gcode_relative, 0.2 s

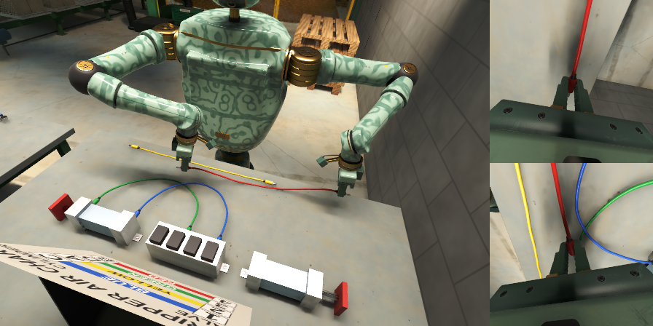R 314 -81 919, 5 -12 -99, 95 30 1, 13. L 237 470 919, 1 14 -99, -100 4 0, 13. Base. Camera 869 261 1532, -72 -16 -68, -28 96 7

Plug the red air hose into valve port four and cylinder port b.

T1 G91 G1 X27.4 Y6.1 Z13.3 A0.0 B0.0 C6.1 S0.0
T2 G91 G1 X38.2 Y-18.8 Z13.6 A0.0 B-0.1 C-7.5 S0.0
